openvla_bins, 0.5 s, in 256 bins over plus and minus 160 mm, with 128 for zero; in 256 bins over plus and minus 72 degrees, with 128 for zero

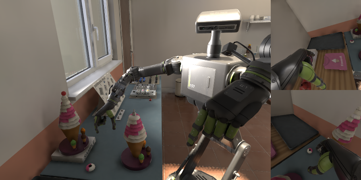R -153 201 820, 17 98 -7, -95 15 -26, 46, tips 15 5 125, 15 88 125, 6 43 74, -10 41 66, -22 40 59. L 174 103 368, -4 87 50, 91 -17 37, 72, tips 15 12 123, 15 -106 124, 7 -43 74, -10 -40 66, -22 -40 59. Base. Camera 648, -4 -94 -35

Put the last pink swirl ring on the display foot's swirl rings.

86 198 126 129 155 138 122 128 128 128 128 128 128 128 128 128 128 128 128 128 128 128 128 128 128 128 128 128 190 128 128 128 128 128 128 128 128 128 128 128 128 128 128 128 128 128 128
